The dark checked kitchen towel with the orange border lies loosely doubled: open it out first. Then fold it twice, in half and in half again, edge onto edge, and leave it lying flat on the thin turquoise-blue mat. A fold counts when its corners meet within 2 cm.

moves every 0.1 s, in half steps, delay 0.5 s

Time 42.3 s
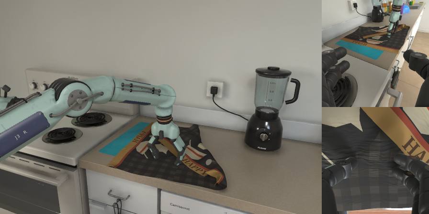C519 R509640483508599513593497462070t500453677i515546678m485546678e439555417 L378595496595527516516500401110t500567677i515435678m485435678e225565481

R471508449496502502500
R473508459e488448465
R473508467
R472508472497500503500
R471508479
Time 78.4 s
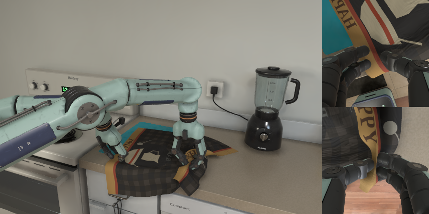C519 R529629456507600503593494462002t500487675i515511677m485512677e451559405 L458636479515590540576515437020t500522677i515479678m485480678e361578432

hold
hold
L504502504
hold
hold
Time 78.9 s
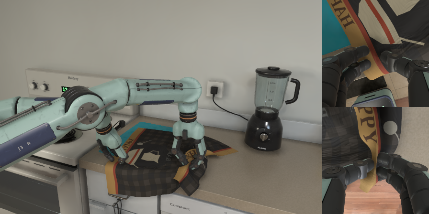C519 R529629456507600503593494462002t500487675i515511677m485512677e451559405 L458638479516590540576515437020t500522677i515479678m485480678e361578433

hold
L503510503
L504518501
L503518503
L503514503
hold
Lt500502501
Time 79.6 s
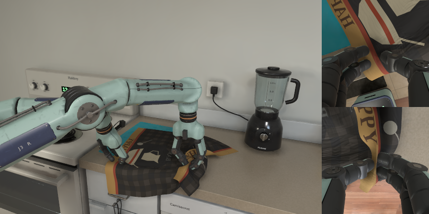C519 R529629456507600503593494462002t500487675i515511677m485512677e451559405 L458638479516590540576515437020t500522677i515479678m485480678e361579432

hold
hold
Lt500503501
hold
Rt500507497i500495498m500495498 Lm500499500
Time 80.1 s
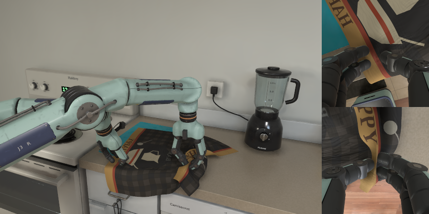C519 R529629456507600503592494462002t500487675i515511677m485512677e451559405 L458639478516590540577514437019t500521676i515479678m485480678e361579433

Rt500505498i500496499m500496499 Lm500499501
R504504504t500504499i500497499m500498499 L500512506t500504502
R509504502501500499500t500503499i500498499 L493510510
R511504502501500496500t500503499i500498499m500498499 L485510516
R514504502503500494500 L480510519
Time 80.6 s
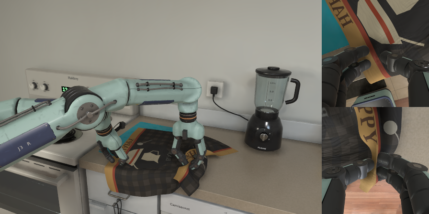C519 R529629456507600503593494462002t500487675i515511677m485512677e451559405 L458639478516590540577514437019t500521676i515479678m485480678e361579433

R513504504503500494500t500502499m500498499 L478512518
R514504502504500496500i500498500 L480512517
R513504504504500496500m500499500 L478512518t500499500
R514504502503500494500 L478512518
R514504502503500494500i500498499 L478512518m500500499
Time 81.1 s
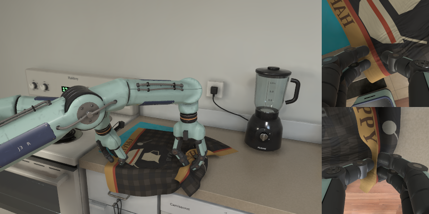C519 R530629456509599504592493462003t500486676i515512677m485513677e451557404 L456639480516590540576514437022t500524677i515479678m485479679e357575439

R514504502 L478512518t500498499
R514504502503500494500 L478512518
R514506502503500494500 L478512518
R514502502503500494500 L477510517t500499500
R514504502504500496500 L478510518
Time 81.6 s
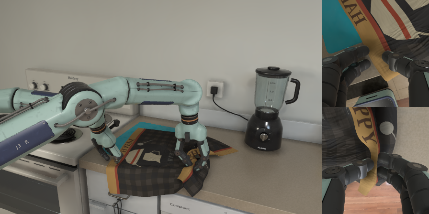C519 R533630456514599507592490462004t500486676i515512678m485513678e451555403 L451639483517590540577514437023t500524677i515479678m485479679e352569446

R514504502504500496500 L478510518
R513504501501500496500 L480510517
R511504502501500496500t500502500 L481510515
hold
Lt500500501
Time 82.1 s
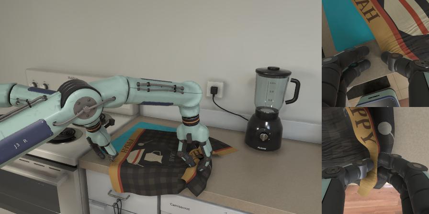C519 R537630456518598510592487462004t500486676i515512678m485513678e451553401 L445639487516590540576514437020t500522676i515479678m485479678e346565452

hold
Rm500498499
hold
hold
Lt500501500
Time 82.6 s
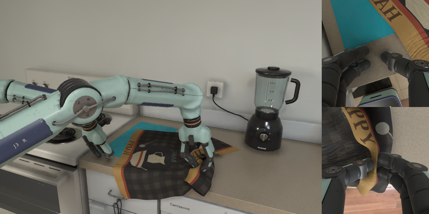C519 R539630455521597511591485462004t500486676i515512678m485513678e451552401 L442639489516590540577514437020t500522676i515479678m485479678e343563455

hold
R500504503
hold
Lt500502501
hold
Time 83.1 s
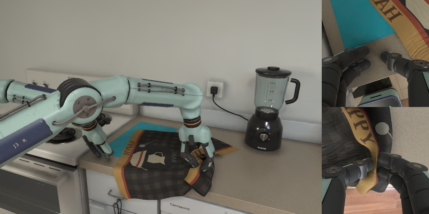C519 R539630455521597511591485462004t500486676i515512678m485513678e451552401 L442639489516590540577514437020t500521677i515479678m485479678e343563455

hold
R506508511501500499500t500506498i500495499m500495499 L499496504
R512514519504500496500t500510496i500492497m500492497 L499476504500502500500t500503501i500499501m500499501
R514516523503500494500t500511496i500491497m500491497 L500458500500508492500t500504500i500497500m500497500
R512514522504500493500 L497448492501514482500t500502499
R508512521t500509496i500493497m500493497 L494450489500520473500i500498500m500498500
R506508514503500497500t500499498i500502499m500502499 L494464486503524467500t500503499i500496500m500496500
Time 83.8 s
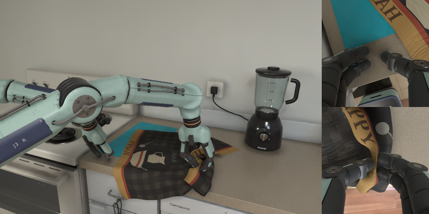C519 R539630455521597512591485462004t500486676i515512678m485513678e451552401 L442639489516590540577514437020t500522677i515479678m485479678e343563455

Rt500487500i500514500m500513500 L494478486504526466500t500504500i500495500m500495500
R503498503t500497500i500503500m500503500 L494484486505526467500t500503500i500497500m500497500
R501488501t500495501i500504501m500504501 L495482487504524469500t500505500i500495500m500495500
R501482501t500496501i500503501m500503501 L497486489506520470500t500506500i500495500m500495500e444466514
R503480503t500498500i500502500m500501500 L495488490507520471500t500501500i500499500m500499500e452468508
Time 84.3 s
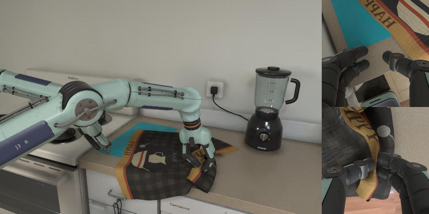C519 R541633460525596514590482461001t500488676i515511678m485512678e451555402 L441628488530587539572506431026t500525676i515477678m485477678e333553461

R502472504t500496500i500504500m500504500 L495490487507518474500t500502500i500497500m500497500e452496524
R499462504503500500500t500494500i500506500m500506500 L497492489507518474500t500504500i500495500m500495500e449532548
R497454506506502497500t500499500i500502500m500502500 L497492492507516474500e450556558
R495446506515504495500t500497500i500503500m500503500 L498492496506510481500e465546541
R488442508527504494500t500495500i500505500m500505500 L501496501
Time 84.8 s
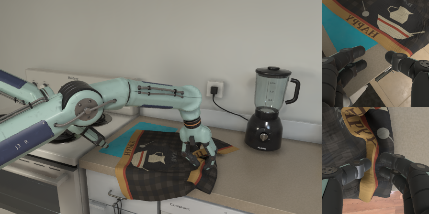C519 R541630460526595515590482461019t500478676i515519678m485520678e451554402 L440622483563570533553491416041t500533676i515470678m485470678e313543470

R483438506535506494500t500497500i500503500m500503500
R481436507542506492500t500495500i500505500m500505500
R476436511546506491500t500499500i500502500m500502500
R476438511545506492500t500496500i500505500m500505500
R481448509539506495500t500493500i500507500m500507500
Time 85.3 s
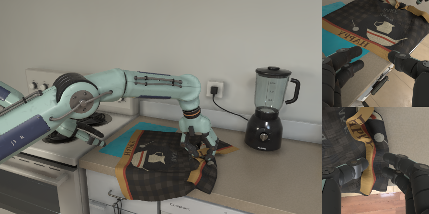C519 R540618461528593522589483458027t500474676i515524678m485524678e447542396 L440619480579555528540488409049t500536676i515465678m485465678e303552480

R489470506524504497500t500490500i500510500m500510500
Rt500489500i500511500m500511500
Rt500489500i500511500m500511500
Rt500489500i500511500m500511500
Rt500491500i500509500m500509500
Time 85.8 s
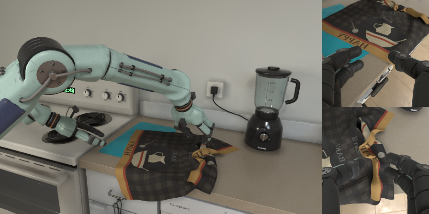C519 R535601464537577553586494448039t500468676i515530678m485530678e441524376 L440618480579554528540488409050t500537676i515465678m485465678e303552480

hold
hold
L499502501
hold
hold
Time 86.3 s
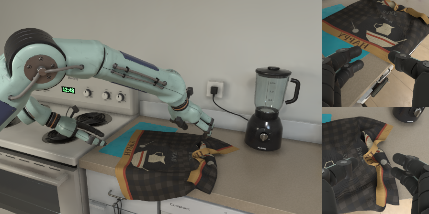C519 R534598464538573557585497447072t500452677i515546679m485546678e441523374 L440618480579554528540488409050t500537676i515465678m485465678e303552480

hold
R494516497488496489500t500502500i500498500m500498500 L522518496513502504500t500499500i500502500m500502500
R487530491475492477500t500503500 L546532491527504509500t500495500i500505500m500505500
R482538490467490470500t500507500i500495500m500495500 L560540484535506512500t500492500i500508500m500509500
R482540487465490471500t500502500i500498500m500498500e462476527 L560540484536506514500t500490500i500510500m500510500
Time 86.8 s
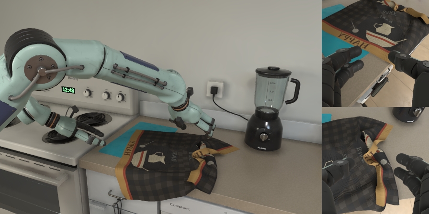C519 R534598464538573557585498447079t500448676i515550678m485550678e441523374 L440618480579554528540488409050t500537676i515465678m485465678e303552480

R482540487465490471500t500504500i500495500m500495500e462480533 L557542484535506512500t500489500i500511500m500511500
R484540488463490472500t500504500i500495500m500495500e460484542 L553542486533504511500t500496500i500503500m500503500
R482540490462490474500t500505500i500495500m500495500e456488552 L548542489530504511500t500497499i500503499m500503499
R482540490460490472500t500505500i500495500m500495500e452492559 L539538492523504510500t500499500i500502500m500502500
R482540487459490474500t500505500i500495500m500495500e449498568 L528536496517502508500t500496500i500504500m500505500
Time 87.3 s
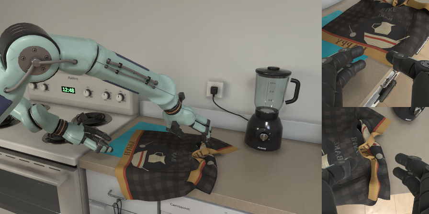C519 R531604462546575547586475455072t500453677i515547679m485547678e436520378 L449624478577553535537508408038t500531676i515470678m485471678e314554476

R482546487456490474500i500496499m500497499e442506582 L518532498512500505500t500497501i500504501
R482552487453490474500t500501500i500498500m500499500e431520602 L510530498506500503500t500496500i500504500m500505500
R485556489456492477500t500503500i500496500m500497500e433534607 L504524501t500496500i500505500m500505500
R494558495468494482500t500505500i500495500m500495500e447544595 L500522503t500497499i500502499m500502499
R504558496481498488500m500495500 L500516503t500501500i500501500m500500501
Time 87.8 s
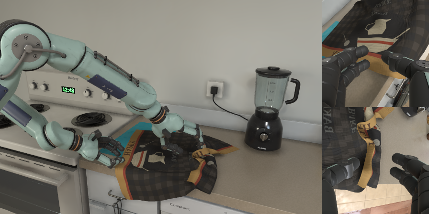C519 R527615457563573526578441480058t500459677i515540679m485540678e424517393 L461634475573550546531536412021t500522676i515479678m485479678e334561465

R510552498491500495500m500498500 L501512501t500501500m500499500
R509538502i500499500 L501508501t500497499i500503499m500503499
R504520504m500499500 Lt500493498i500507498m500507498
R503508503 Lt500490497i500509497m500509497
L500506503t500503502i500499501m500499501
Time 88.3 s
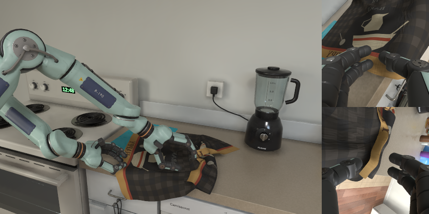C519 R524628453574567509566425506048t500465677i515534678m485535678e411527417 L463640475573550548531539413011t500517676i515484678m485484678e336565464

Lt500505503
hold
Lm500498501
Lm500498501
R503502506 Lt500503501
